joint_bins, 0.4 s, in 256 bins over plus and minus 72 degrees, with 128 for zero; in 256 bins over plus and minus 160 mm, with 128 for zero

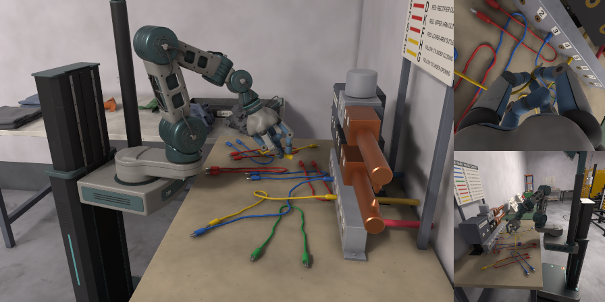R joints -4 -53 -21 146 26 31 120, 486 170 118, 50 7 -86, 15 -99 0, 0, tips 0 -10 160, 25 0 158, 0 10 157, 23 0 98. Torso joints 555. Base. Camera 758 -962 601, -35 86 -38, 93 36 -2

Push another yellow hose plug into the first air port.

163 108 145 126 119 103 121 0 128 128 128 128 128 128 128 128 128 128 128 128 128 128 128 128
